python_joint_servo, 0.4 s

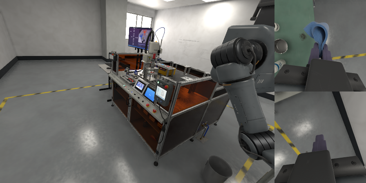R joints 30 -13 29 84 -49 -89 -65, 636 -211 368, 42 29 -86, 91 -6 42, 0. L joints 34 0 -1 87 -9 -95 10, 672 224 445, 44 1 -90, 0 -100 -1, 12. Torso joints 618. Base. Camera 365 -728 777, -84 31 -44, 30 95 10
right.servo_j([0.523, -0.234, 0.502, 1.467, -0.862, -1.550, -1.127])
right.gripper.move(0.000)
left.servo_j([0.589, -0.008, -0.023, 1.515, -0.149, -1.650, 0.167])
left.gripper.move(0.012)
torso.move(0.618)
base.move(0.000, 0.000, 0.000)

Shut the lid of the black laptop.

right.servo_j([0.522, -0.235, 0.503, 1.470, -0.863, -1.551, -1.128])
left.servo_j([0.585, -0.010, -0.020, 1.518, -0.152, -1.650, 0.163])
left.gripper.move(0.007)
base.move(-0.087, -0.093, -0.075)
